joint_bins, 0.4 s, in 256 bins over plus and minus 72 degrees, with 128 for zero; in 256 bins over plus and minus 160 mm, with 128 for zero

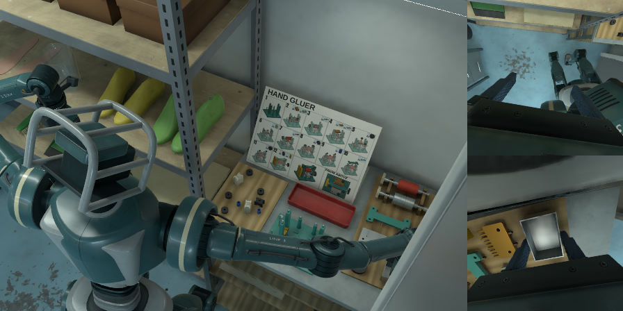R joints 42 78 -67 32 -73 69 -131, 274 -760 37, 0 0 -100, -99 17 0, 60. L joints 129 60 -74 129 -40 112 -118, 229 221 432, 0 0 -100, -34 -94 0, 110. Torso joints 388. Base. Camera -451 -490 1421, 59 20 -79, 29 -96 -2

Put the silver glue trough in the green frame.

128 131 128 133 127 129 131 125 128 128 128 128 128 128 128 255 128 128 128 128
